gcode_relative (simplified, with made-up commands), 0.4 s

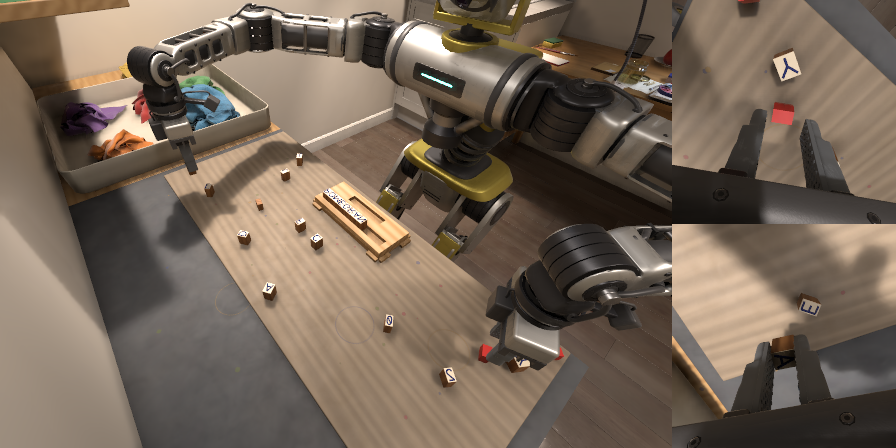R 536 -313 90, 0 -1 -100, 13 99 0, 19. L 333 363 64, 0 0 -100, 91 42 0, 31. Base. Camera 640 348 513, -43 -53 -73, -78 62 2

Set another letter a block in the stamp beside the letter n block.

T1 G91 G1 X-42.2 Y70.7 Z5.8 A0.1 B0.2 C-15.4 S0.1
